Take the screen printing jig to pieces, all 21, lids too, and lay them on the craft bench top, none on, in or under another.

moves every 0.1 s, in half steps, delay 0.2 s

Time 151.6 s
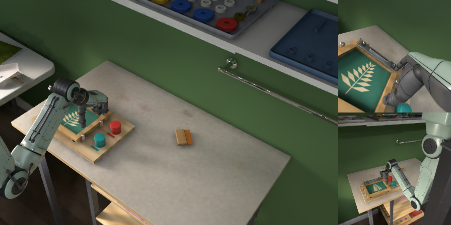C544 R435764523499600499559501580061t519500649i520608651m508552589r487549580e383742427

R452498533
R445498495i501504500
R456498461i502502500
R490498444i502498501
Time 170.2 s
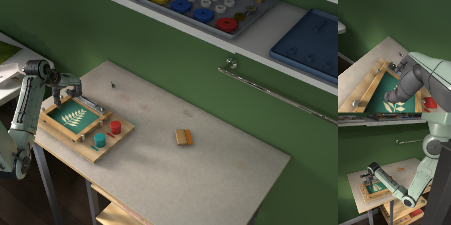C544 R404763546499600499560502580047t520511648i520600648m508553589r487548580e381740442

R522492543503500497500t502508490i502491493
R529506553508500494500t501508496i502491498
R528522551t500510499i501494500
R521536538503500497500t500507500i501495500
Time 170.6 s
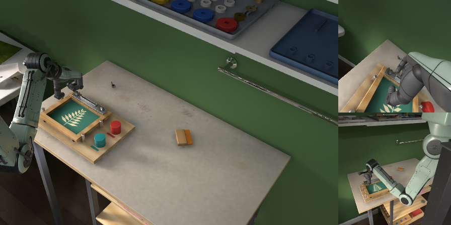C544 R406758551500600500560500580028t522524630i522588631m508553589r487548580e382739448

R512542521t500503500i500496500
R505540506t500499500
R501528498t500501500
R499516497t500498500
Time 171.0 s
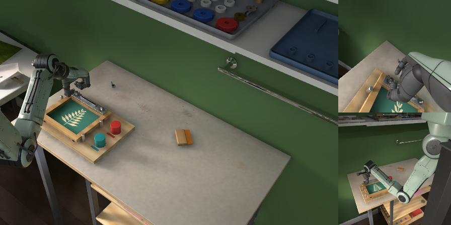C544 R411765560503600502560497580014t522533629i523580631m508553589r487548580e383738452

R500508500t500502499i500497499m500500499r500500499
Rt500500499i500500499m499500500r500501500
Rt500502500i500501500m500500501r500500501
Rm500500501r500500501
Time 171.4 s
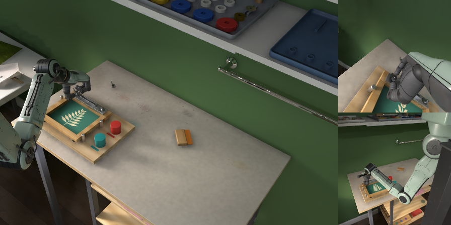C544 R411769560503600502560496580014t522532629i523578631m508553589r487548579e383738450

hold
hold
R498500499
hold
R498500499
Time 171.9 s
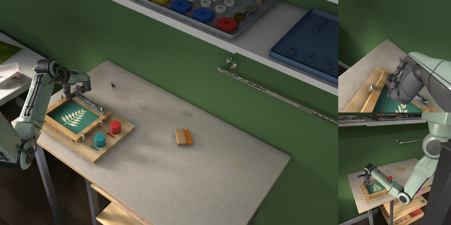C544 R411769560503600503560496580012t522534629i523579631m508553590r487548580e383738450

hold
hold
hold
R500502500t500502500i500498500
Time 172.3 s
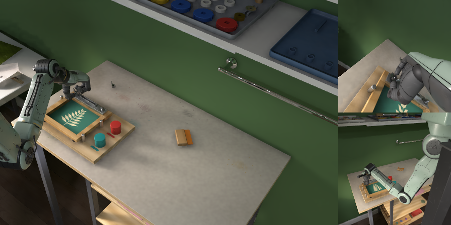C544 R411769560503600503560496580012t522534629i523579631m508553590r487548580e383738450

Rt500505500i500495500
R500502500
Ri501495500
Ri501495500
Rt500501500i501495500
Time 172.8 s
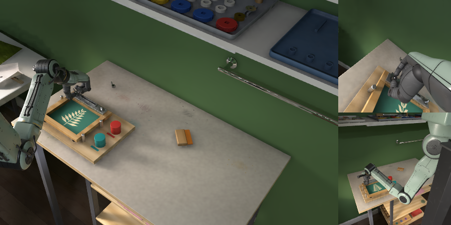C544 R411770560503600503560496580006t522539629i524574631m508552589r487548580e383738450

Rt500502500i500499500
Rt500499499i500498499r500500499
Rt500501498i500496497m500500497r500500497
Rt501502498m500500496r500500496
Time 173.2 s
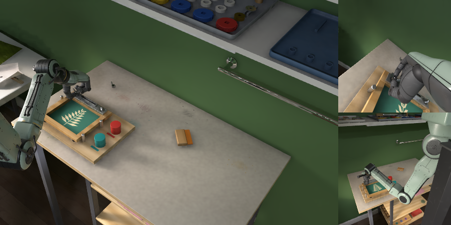C544 R411770560503600503560496580003t522540629i524571631m508552589r487548580e383738450

R498494499t501504499i501495498r500500496
R498484499m500500496r500500497
R498474499m500500496r500500497
R498472499i501495498m500500496r500500497
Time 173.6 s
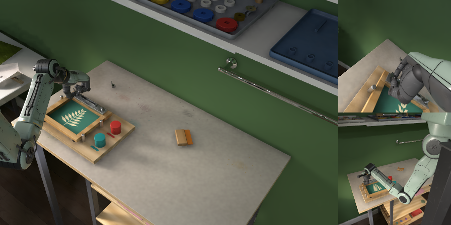C544 R411769560503600502560496580002t522540628i524570630m508553585r487549575e383738450

R498482499m500500496r500501497
Rm500500496r500501497
Rt500502499i500497499r500501497
Rt500501500i500498500m500501499r500501499
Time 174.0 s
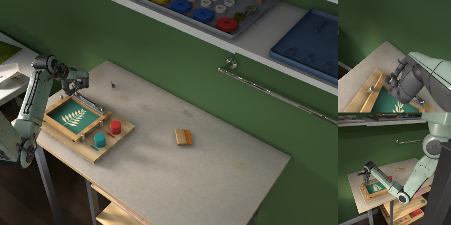C544 R411765560503600503560496580002t523540628i525570630m508553580r487549572e383738451

R502498501m500500502r500501501
R508488509500494500500t500501499m500500503r500500502
R516482522500486500500r500500502
R526492538500478500500
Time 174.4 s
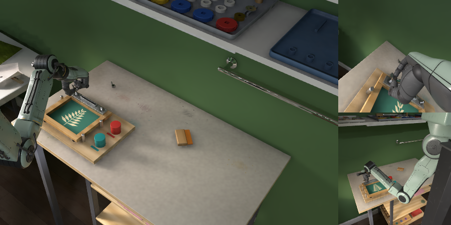C544 R411764560503600503559496581003t522539629i524570631m508553579r487550571e383738451

R533506548500470500500
R536518551500468500500
R536526551502468501500t500503499i501497498
R536540551502466501500m500500499r500500499
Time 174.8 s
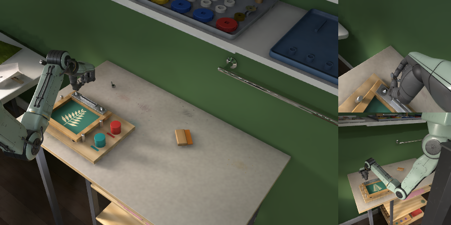C544 R417764569502600502543497590004t522539628i524570631m508553581r487550572e387735458

R536552551502468501500t500504499m500500498r500500498
R530562543502474501500i500496498m500501497r500501497
R522564530502480501500m500501497r500501497
R512552516t501505498i501495498
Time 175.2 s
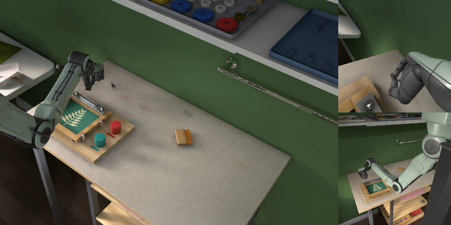C544 R425774580501600502520497598003t522539628i525569631m508553579r487550571e394730467

R505534506504496499500m500500498
R498522499
R498514499t500504499i500496499
R500508500t500502499i500498499m500500502r500500501
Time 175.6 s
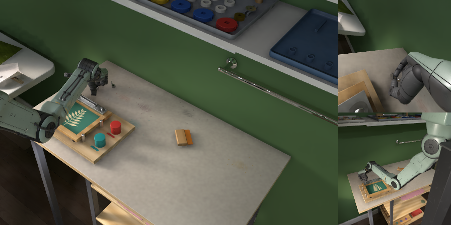C544 R427784584501600503512496599003t522540628i525569631m508554576r487551568e398727471

Rt500502500m500499504r500499502
Rm500499504r500499503
Rm500499503r500499503
Rt500502499
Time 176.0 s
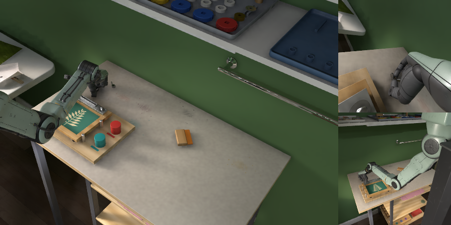C544 R427785584501600504512496599003t522539629i524569631m508553579r487551570e397727470

Rt500501500i500499500m500500499r500500499
Rt500499500i500501500
R500498500
Rt500499500i500501500
Rt500499500i500501500
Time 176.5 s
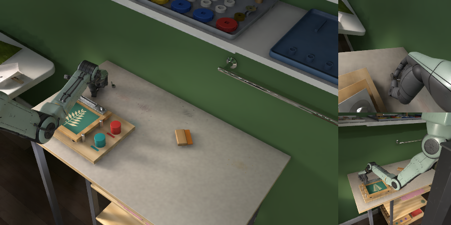C544 R427785584501600504512496599004t522538629i524570631m508553579r487550571e397727470

R497496501t500496500i499503500
R498476499t500493501i499508500m500500503r500499502
R497456497t500496500m500500506r500499505
R486442479498494499500t500499500m500500507r500499507
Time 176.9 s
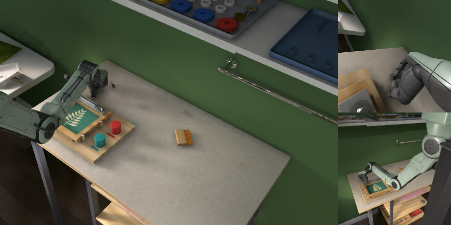C544 R427785584501600504512496599007t522536629i524572631m508553579r487550570e397727470

R472434457497486501500m500500506r500499506
R462434442499480502500t501501500m500500504
R457440436499478502500r500500502
R456446434497478501500
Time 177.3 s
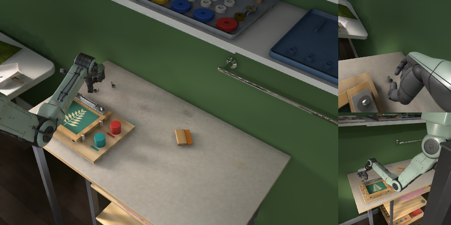C544 R423772579501600504507496600014t522533629i523579631m508552587r487549577e396730467

R459454437497478501500m500500501
R469480452497484501500
R478504470497490501500
R488514486497494501500
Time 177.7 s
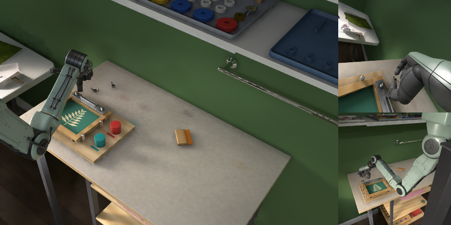C544 R414760565501600505491495599013t523533629i523579631m508552589r487549579e393735457

R497514495
R500510500
hold
hold
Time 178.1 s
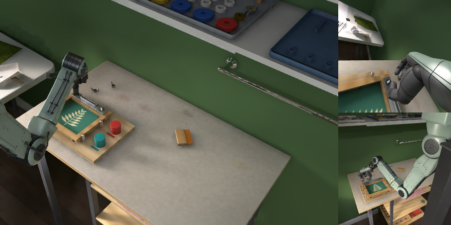C544 R411762561500600504486496599013t523533629i523579631m508552590r487549579e392736454

hold
R500516500
R500530500
R500534500
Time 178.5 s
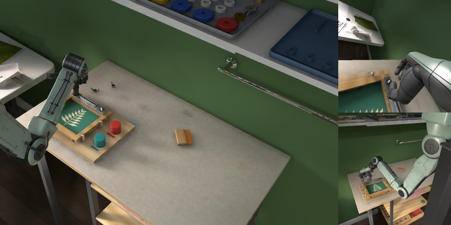C544 R411763561500600504486496599013t523533629i523579631m508552590r487549579e392736454

R500530500
R500522500
R500514500
R500506500
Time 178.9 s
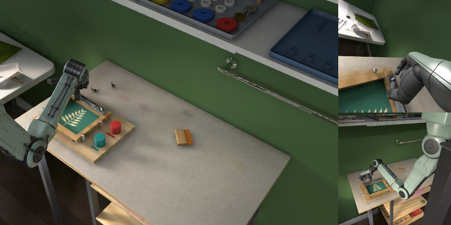C544 R411770561500600503486497599013t523533629i523579631m508552590r487549579e391737452

hold
hold
Rt499503500i500496500
R499504497t500505500i501495500
Ri501495500
